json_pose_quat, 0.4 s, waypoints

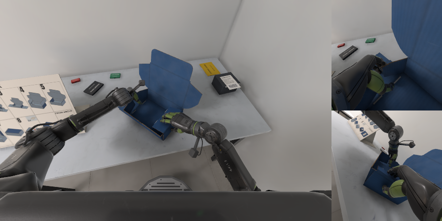R 379 -29 856, 24 32 -92, 55 74 40, 50, tips 16 43 123, 21 107 123, 4 108 124, -12 107 121, -28 103 103. L 581 163 834, 20 -32 -92, -85 -53 0, 44, tips 15 -17 124, 21 -77 125, 4 -76 125, -13 -77 122, -28 -79 110. Base. Head 0 55. Camera 95 0 1417, 57 0 -82, 0 -100 0
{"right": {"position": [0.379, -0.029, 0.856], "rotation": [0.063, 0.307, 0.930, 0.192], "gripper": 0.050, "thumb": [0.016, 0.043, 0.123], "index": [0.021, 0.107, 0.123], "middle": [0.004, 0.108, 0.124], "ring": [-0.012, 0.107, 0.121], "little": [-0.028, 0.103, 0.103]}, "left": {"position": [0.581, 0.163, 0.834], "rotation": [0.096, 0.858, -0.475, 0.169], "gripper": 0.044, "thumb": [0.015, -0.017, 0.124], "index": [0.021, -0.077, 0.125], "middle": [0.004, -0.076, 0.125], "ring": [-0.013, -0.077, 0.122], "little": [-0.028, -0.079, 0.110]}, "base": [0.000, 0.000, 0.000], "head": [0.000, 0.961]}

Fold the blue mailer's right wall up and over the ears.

{"right": {"position": [0.379, -0.029, 0.855], "rotation": [0.063, 0.307, 0.930, 0.191], "gripper": 0.046, "thumb": [0.016, 0.046, 0.122], "index": [0.021, 0.106, 0.124], "middle": [0.004, 0.107, 0.124], "little": [-0.028, 0.104, 0.103]}, "left": {"position": [0.569, 0.181, 0.897], "rotation": [0.089, 0.834, -0.525, 0.146], "middle": [0.005, -0.076, 0.125], "ring": [-0.012, -0.078, 0.122], "little": [-0.027, -0.079, 0.110]}}
